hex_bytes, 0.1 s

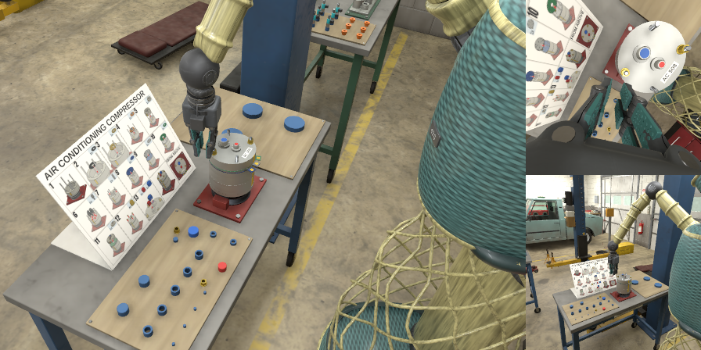R -95 766 893, 2 100 7, 98 -1 -17, 18. Camera 991, 5 69 72, 100 -7 0

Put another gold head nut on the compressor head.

73C78D8778267EF5ECD72
